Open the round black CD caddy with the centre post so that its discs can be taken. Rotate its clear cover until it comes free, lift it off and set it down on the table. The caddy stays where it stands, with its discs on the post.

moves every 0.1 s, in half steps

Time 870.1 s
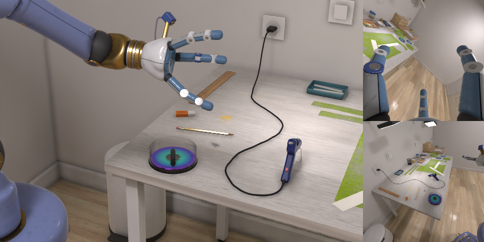C526 R517610534597507477479481404142t500418647i571541647m429541647e402564508

hold
hold
Re495500508
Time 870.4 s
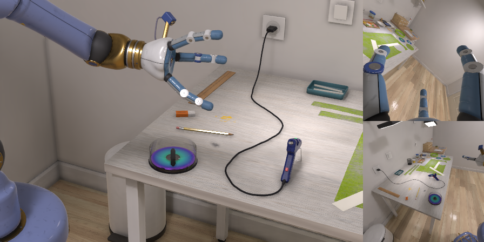C526 R517610534597507477479481404142t500418647i571541647m429541647e402564508

R500502500
Re493500511
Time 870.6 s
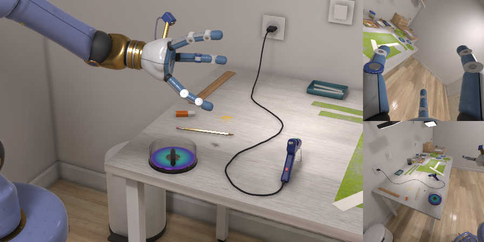C526 R517610535597507477479481404142t500418647i571541647m429541647e401564509

R502500498
Re491500513
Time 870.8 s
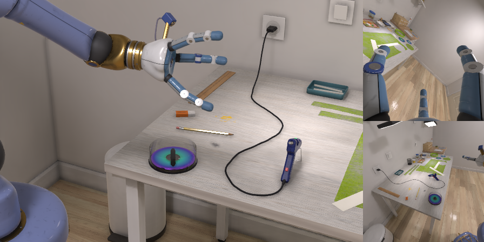C526 R517610534597506477479481404142t500418647i571541647m429541647e401564510

R500500500502500502500
Re491500511
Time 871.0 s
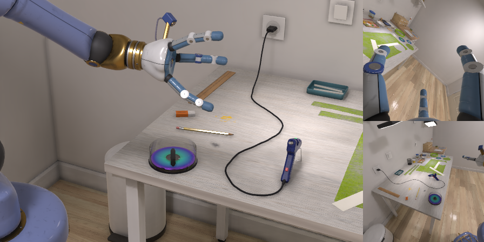C526 R517610534597507477478482404142t500418647i571541647m429541647e400564511

R500500500
Re493500513
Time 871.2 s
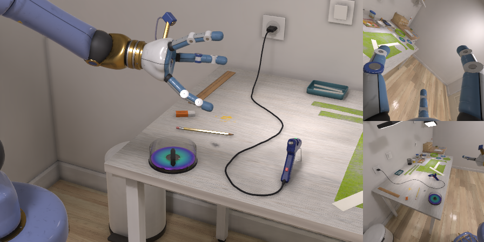C526 R517610534597507477479481404142t500418647i571541647m429541647e399564512

Re489500517
R500500498e489502517
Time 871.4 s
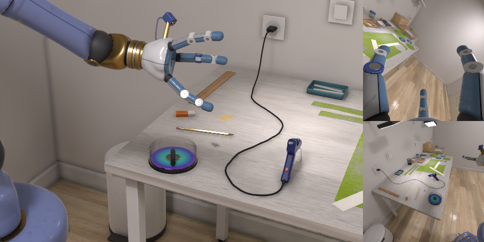C526 R517610534597507477478481404142t500418647i571541647m429541647e398564514

Re487502517
R500498498502500500500e487502519
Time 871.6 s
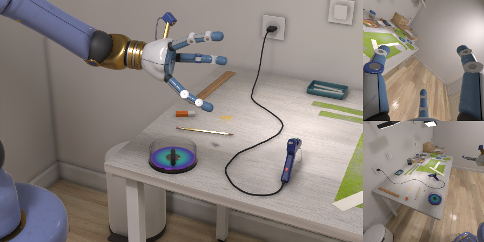C526 R517610534597507477478481404142t500418647i571541647m429541647e396564516

Re483502521
R500498500e482504527
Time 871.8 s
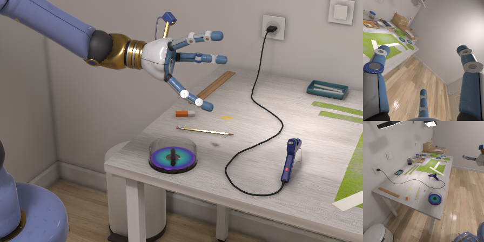C526 R517610534597507477478482404142t500418647i571541647m429541647e395564518

R500498500e478506534
R500496500e473508542
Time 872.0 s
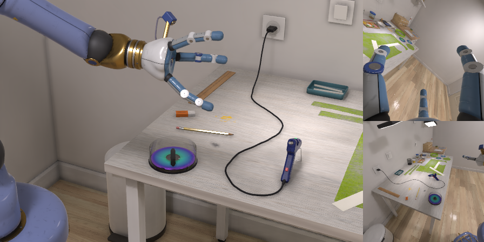C526 R517610535597507477478481404142t500418647i571541647m429541647e393565522

Re470512554
R498498500e466518564
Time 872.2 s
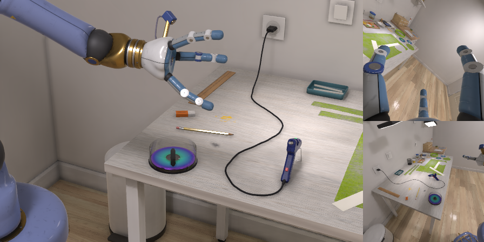C526 R517610535597507477478481404142t500418647i571541647m429541647e390566528

R498498500502498500500e465526575
Re465534581
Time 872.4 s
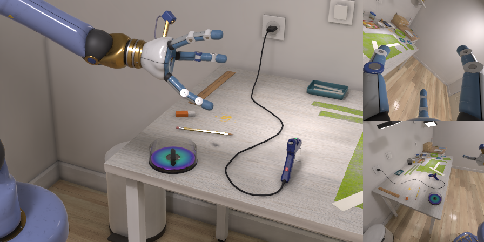C526 R517610535597507477479482404142t500418647i571541647m429541647e386569536

R500498500500500500500e471538580
R497504510502498506500e473538568
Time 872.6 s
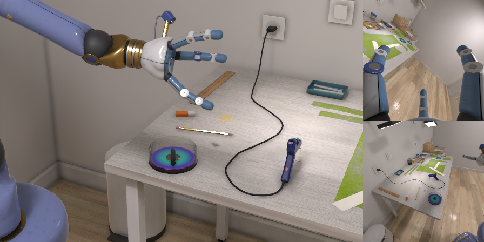C526 R517610535597507477479482404142t500418647i571541647m429541647e383573545

R492514525509496513500e473530546
R487526543518494523500e469538548
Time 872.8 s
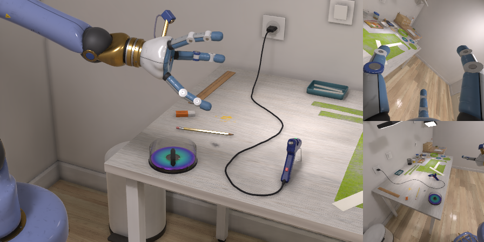C526 R517612537597512479481484403142t500418647i571541647m429541647e380576550

R482536563524488534500e465568583
R479542580529484540500e477588604
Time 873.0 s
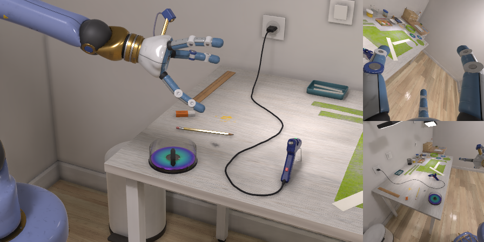C526 R515617544595526484486491401142t500418647i571541647m429541647e376583559

R478546584531484542500e497566574
R477552580531486544500e512520527
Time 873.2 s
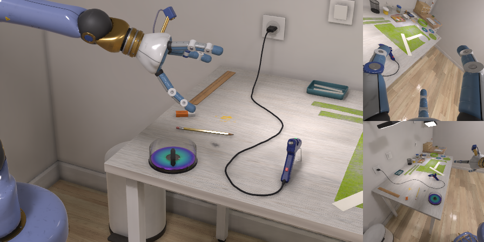C526 R512623554591541493492501400142t500418647i571541647m429541647e375592568

R477552578533486546500e524486494
R479552578533484546500e535466478
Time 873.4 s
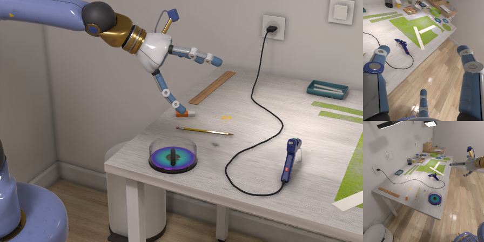C526 R510630563583556503495512401142t500418647i571541647m429541647e377591569

R481554575531484546500e544458471
R483556575531484544500e554454466
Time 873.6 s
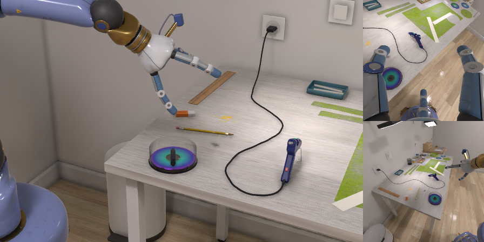C526 R507636572571568515498523403142t500418647i571541647m429541647e382588566

R483558573531484544500e562458468
R483560571525486544500e567474483
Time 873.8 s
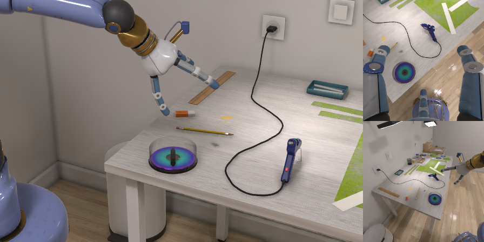C526 R506642578562575523498531405142t500418647i571541647m429541647e388584563

R483562571515490543500
R483564571499494542500
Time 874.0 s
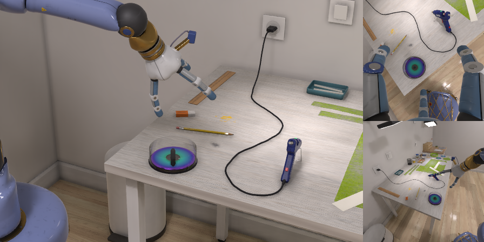C526 R503651588544584532495538408142t500418647i571541647m429541647e395584564

R485568569483496541500
R488572561472498538500
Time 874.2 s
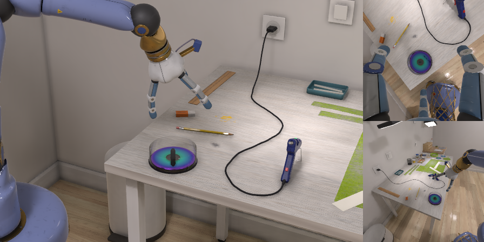C526 R501657594533590529491534406142t500418647i571541647m429541647e402589570

R490574553468498534500
R491568541472498530500
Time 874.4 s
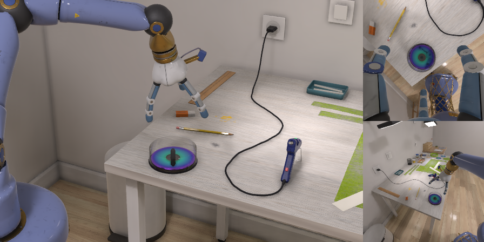C526 R499668601517597515487517402142t500418647i571541647m429541647e409597577

R496558528478500526500
R499542518483500519500
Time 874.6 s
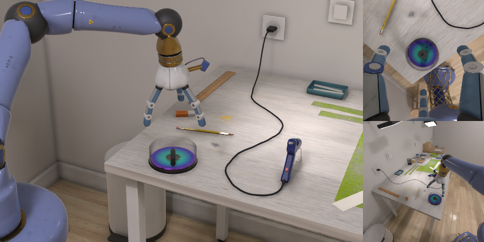C526 R498675604506600506485507401142t500418647i571541647m429541647e415604580

R499528510489498513500
R498514506494498506500
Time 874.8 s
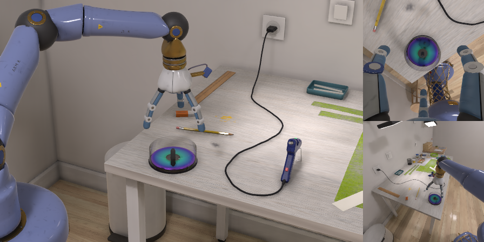C526 R498678605501600501486501401142t500418647i571541647m429541647e419608582

R500506502
R500500500
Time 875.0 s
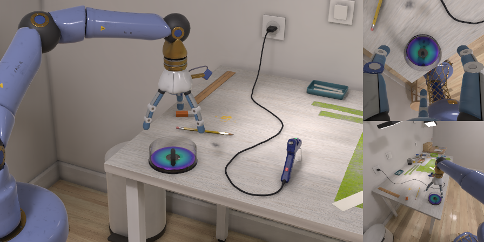C526 R498679606500600499486499401142t500418647i571541647m429541647e420609582

hold
hold
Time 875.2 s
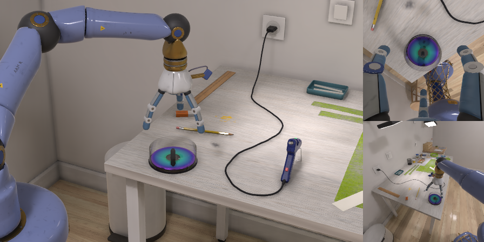C526 R498679606500600500486500401142t500418647i571541647m429541647e420609582

hold
R496514498
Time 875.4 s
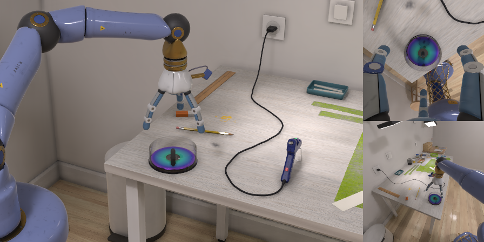C526 R498680606500600500486500401142t500418647i571541647m429541647e420609582

R494530498
R492546501
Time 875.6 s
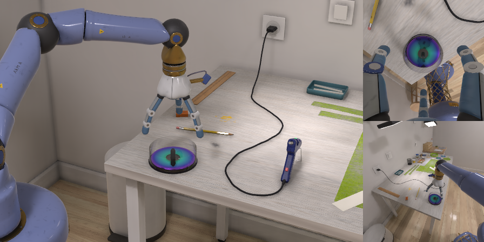C526 R497684605500600500486500401142t500418647i571541647m429541647e419610583

R490560499
R492564499
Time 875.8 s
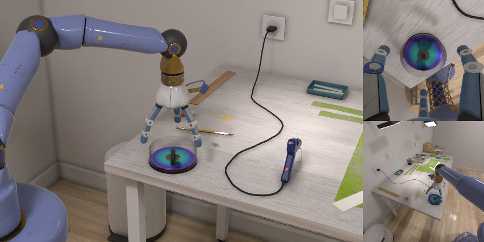C526 R496691605500600500486500401142t500418647i571541647m429541647e418612584

R496562500
R500554500
